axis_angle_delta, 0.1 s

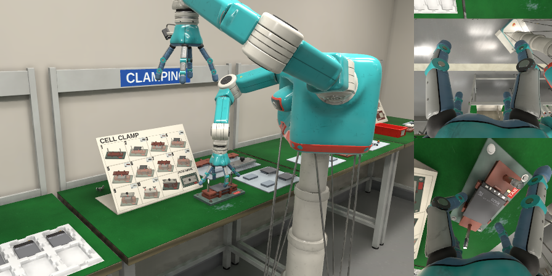R 347 -148 67, -1 -1 -100, -53 85 0, 74, tips 0 -44 124, 94 0 111, 0 43 123, -90 0 114. L 427 335 537, 0 0 -100, 0 -100 0, 126, tips 0 73 123, 73 0 123, 0 -73 123, -73 0 123. Base. Camera 313 1237 614, 6 -97 -25, -100 -7 2

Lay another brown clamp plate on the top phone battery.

right position: 0.0 0.0 2.9; rotation: -0.23 0.90 -0.36 0.1; gripper: 7.4; thumb: 0.0 -0.1 0.0; index: 0.3 0.0 -0.3; middle: 0.0 0.0 0.0; ring: -0.4 0.0 -0.4
left position: 0.0 0.0 0.0; rotation: -0.38 -0.86 -0.35 0.1
base: 0.0 0.0 0.0
